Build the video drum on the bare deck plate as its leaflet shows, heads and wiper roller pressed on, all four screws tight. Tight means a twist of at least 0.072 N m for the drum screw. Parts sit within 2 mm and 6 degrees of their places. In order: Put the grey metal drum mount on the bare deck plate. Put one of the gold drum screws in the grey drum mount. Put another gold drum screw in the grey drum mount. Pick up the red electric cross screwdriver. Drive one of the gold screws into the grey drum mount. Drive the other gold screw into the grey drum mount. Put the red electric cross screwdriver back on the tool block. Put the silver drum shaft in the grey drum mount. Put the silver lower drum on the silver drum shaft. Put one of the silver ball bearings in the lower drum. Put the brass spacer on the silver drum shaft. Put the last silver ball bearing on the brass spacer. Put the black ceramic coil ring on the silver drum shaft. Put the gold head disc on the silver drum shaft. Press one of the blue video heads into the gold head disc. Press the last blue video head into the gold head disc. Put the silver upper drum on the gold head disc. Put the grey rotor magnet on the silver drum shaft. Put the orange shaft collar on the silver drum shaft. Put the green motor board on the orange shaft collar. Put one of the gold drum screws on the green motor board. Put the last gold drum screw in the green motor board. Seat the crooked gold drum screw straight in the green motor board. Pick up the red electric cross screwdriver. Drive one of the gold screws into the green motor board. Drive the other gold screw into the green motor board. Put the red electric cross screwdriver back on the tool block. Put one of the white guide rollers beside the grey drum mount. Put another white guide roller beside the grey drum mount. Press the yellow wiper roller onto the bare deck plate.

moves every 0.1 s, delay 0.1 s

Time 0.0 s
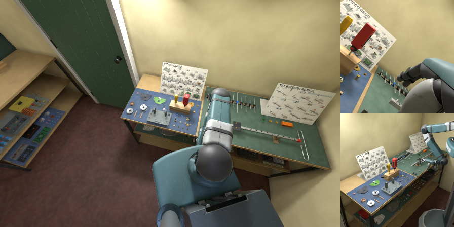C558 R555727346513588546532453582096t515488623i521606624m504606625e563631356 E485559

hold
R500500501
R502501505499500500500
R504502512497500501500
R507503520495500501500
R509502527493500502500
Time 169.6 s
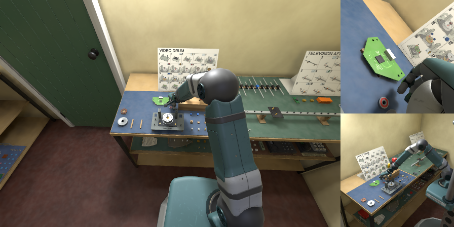C552 R506674406500600501474499597016t516523606i518565606m506543573e533558320 E510553

Rt500501500
R499500500t500502500
R498504499
R496508499
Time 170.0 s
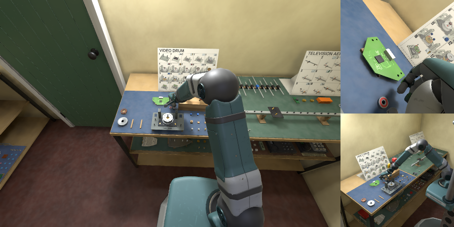C552 R506675406500600502474498597016t517525606i517569608m506543574e533558320 E510553

R496509499500499500500
R496509499
R498510499
R499509500
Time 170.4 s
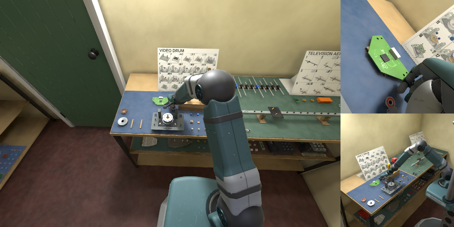C552 R504679405500600502473498596016t517525606i517569608m506543574e532560322 E510553

R500507500
R500505500
hold
hold
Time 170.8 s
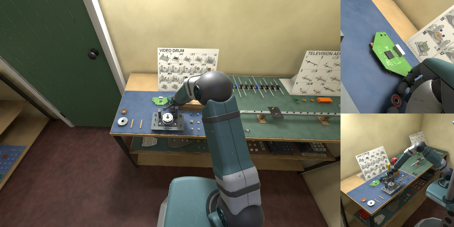C552 R504681405499600502473498596016t517525606i517569608m506543574e531562323 E510553

Rt501505500i500495500
hold
Ri500495500
Ri500495500
Ri501495500
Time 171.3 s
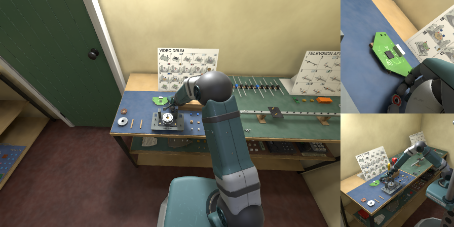C552 R504681405499600502473498596009t518530606i518564607m506543574e531562323 E510553

Rt500502500i501495500
Rt500503500i501495500
Rt500500499i500499500
Rt500502498i500498498m500500498
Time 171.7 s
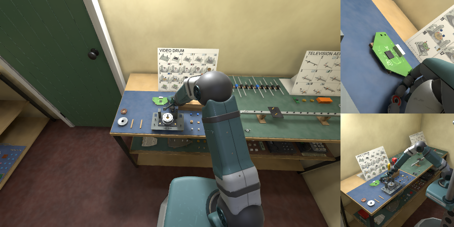C552 R504681405499600502473498596006t518531607i519560608m506543574e531562323 E510553

Rt500504498i500496497m500500497
Rm500500497
R501501500t500505499i501494498m500500497
Rm500500497
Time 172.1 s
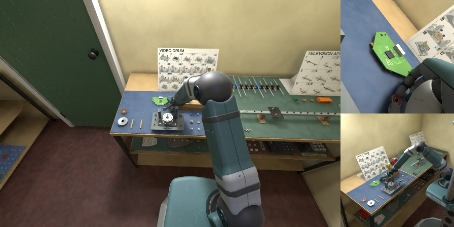C552 R504681405500600502473498596005t518532606i518561607m506543571e531562323 E510553

Rm500500497
hold
Rm500500497
R500500500
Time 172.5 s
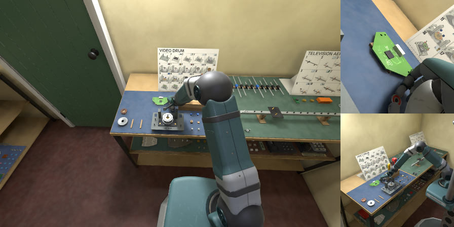C552 R504681405500600502473498596005t518532606i518560608m506543567e531562323 E510553

R500498500m500500497
R500494500
R500490500m500501498
R500484499
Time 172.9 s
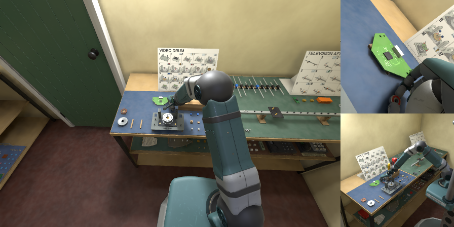C552 R504679405500600502473498596005t518532607i518560608m506544564e532560322 E510553

R500479497
R499471492500499500500
R498466485
R497465477500498500500
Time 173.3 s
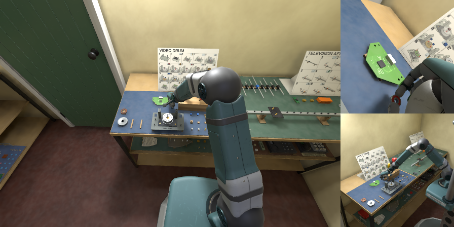C552 R504667402499600502472498596005t518532607i518560608m506544564e533552315 E510553

R497469469500498500500
R496475463499497500500
R496481460499497500500
R496488462499497500500
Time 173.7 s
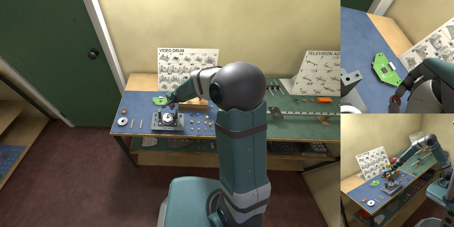C552 R503656387499600502469498595005t518532607i518560608m506544564e535541301 E510553

R496494467499497500500
R497500477
R498503486500498500500
R499503493
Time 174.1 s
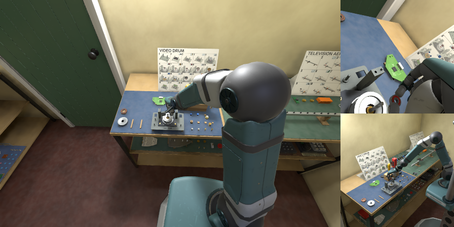C552 R502655376499600502465498594005t518532607i518560608m506544564e536537294 E510553

hold
R500500500499500500500
hold
R499500500
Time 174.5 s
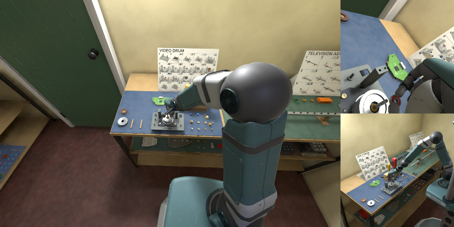C552 R502655376500600501465498594005t518532607i518560608m506544564e536537294 E510553

hold
R499501500499501501500
R499501499499502501500
R499502499498502501500
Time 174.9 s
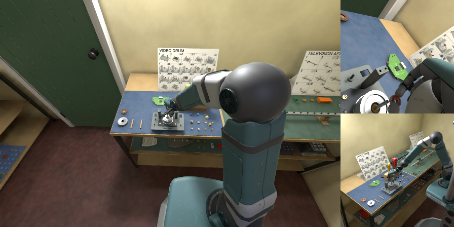C552 R501656375499600500466499594005t518532607i518560608m506544564e536538295 E510553

R498502499498502501500
R498502500498502501500
R498502499498502502500
R498502499498503502500
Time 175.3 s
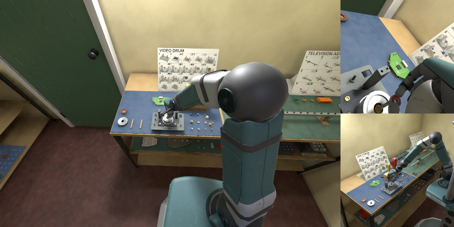C552 R500657375497600498469501595005t518532607i518560608m506544564e535538295 E510553

R499502499
R499502500499501501500
hold
R500502500
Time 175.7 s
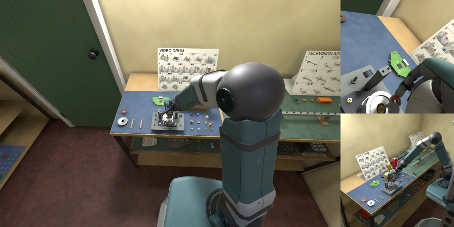C552 R499657375495600496472502596005t518532607i518560608m506544564e535538296 E510553

R500503499
R500504500
R500503500
hold
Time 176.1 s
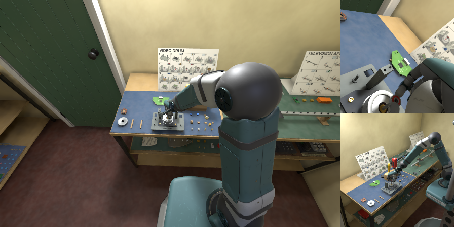C552 R499659375495600496471502596005t518532607i518560608m506544564e534539297 E510553

hold
R500500500
hold
R500501500
R501506500
R501512500
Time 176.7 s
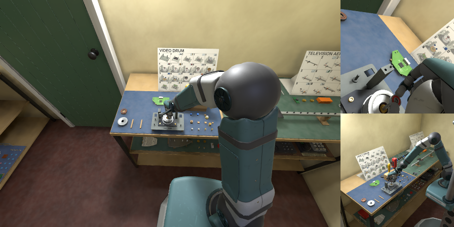C552 R499660375495600496471502596005t518532607i518560608m506544564e534539298 E510553

R500514499
R500512499
R500509499
R500506500
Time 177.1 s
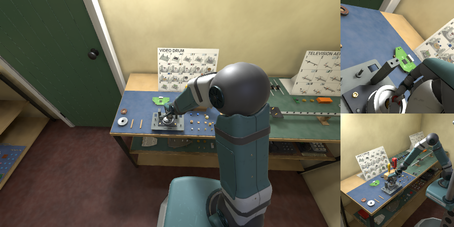C552 R499665375495600496471502596005t518532607i518560608m506544564e533542301 E510553

R500503500t501505497m500501499
hold
hold
hold
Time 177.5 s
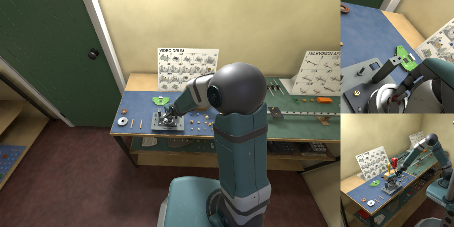C552 R499666375495600496471502596006t519532607i518560608m506545563e533542301 E510553

Rt500502499i501497499
Rt499500500i500499500
Rt500498500i500502500
Rt500495501i499504500
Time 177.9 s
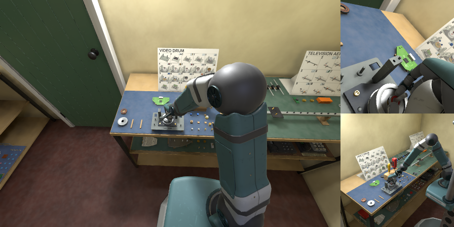C552 R499666375495600496471502596007t518531607i518560608m506545563e533542301 E510553

Rt500492501i499509499m500499503
Rt499495501m500499506
Rt499498499
Ri500501500m500500506
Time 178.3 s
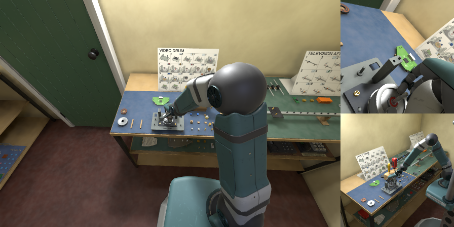C552 R499666375495600496471502596017t518525607i517569607m506544568e533542301 E510553

R500497500m500500505
R500491500m500499505
R501484500
R501477500
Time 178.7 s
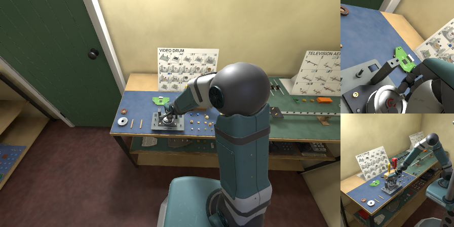C552 R500662375495600496471502596016t517525606i517569607m506543574e534540299 E510553

R493475502500499500500t498490502i498510502
R480477506500496500500
R466485510500493499500t499492501i499508501
R455496514501491499500
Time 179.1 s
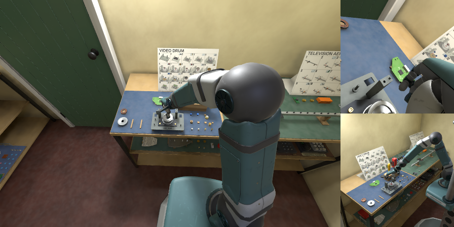C552 R492653377496600496466502594030t516516608i516578609m506543574e533539296 E510553

R449505515501490499500t500499500
R446511515501491500500
R446514515502491500500
R446516515502491500500
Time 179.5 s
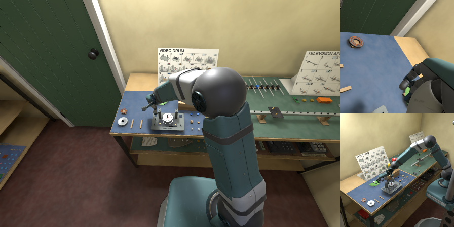C552 R470657384498600497453502588031t516515608i516579609m506543574e522547304 E510553

R446517514502492500500
R447518514502492500500
R448519514502493500500
R448520514502493500500
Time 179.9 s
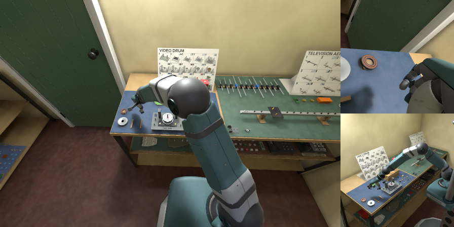C552 R448664391499600498443501582031t516515608i516579609m506543574e510561312 E510553

R452519513502494500500
R459517512502495501500
R468513509502496501500
R478510506
